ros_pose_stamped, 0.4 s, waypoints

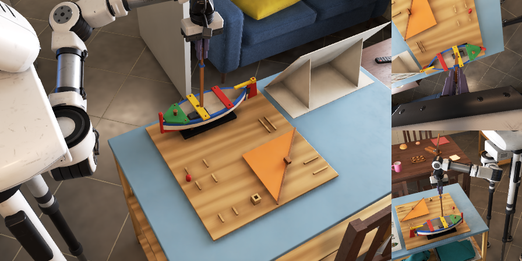R 692 179 351, 0 0 -100, -99 12 0, 6. Base. Camera 243 -633 1073, 30 58 -76, 88 -47 -1
pose: {position: {x: 0.6924, y: 0.1791, z: 0.3508}, orientation: {x: -0.664, y: 0.748, z: 0.000, w: 0.001}}
gripper: {position: 0.0061}
base: {forward: 0.0000, left: 0.0000, turn_left: 0.000}

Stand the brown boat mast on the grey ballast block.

pose: {position: {x: 0.6930, y: 0.2072, z: 0.3449}, orientation: {x: -0.704, y: 0.710, z: 0.001, w: 0.002}}
gripper: {position: 0.0000}
base: {forward: 0.0001, left: -0.0001, turn_left: 0.000}
